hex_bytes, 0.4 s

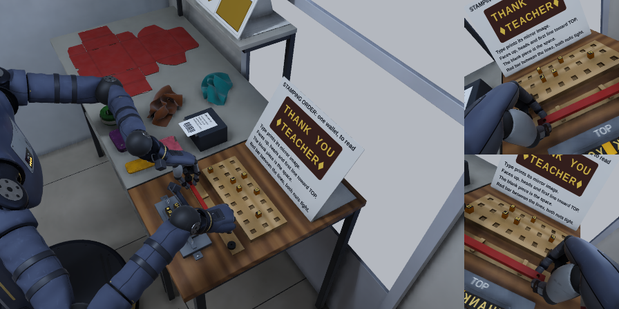R -43 1000 661, -8 97 23, 87 -4 50, 2, tips 16 34 124, 17 56 125, 7 44 66, -10 40 59, -21 39 53. L -128 999 809, 16 97 -19, -86 5 -51, 0, tips 15 -36 124, 16 -59 125, 6 -44 67, -10 -40 59, -21 -39 54. Camera 1061, 0 73 68, 100 0 0

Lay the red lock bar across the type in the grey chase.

8044C47E26997FB7B2FFF8008008008008008008008017EC8038067F47F88117E4800B2C7DD95D7F5856FF78008008008008008008017F87DB8017FB7F08007F37F4
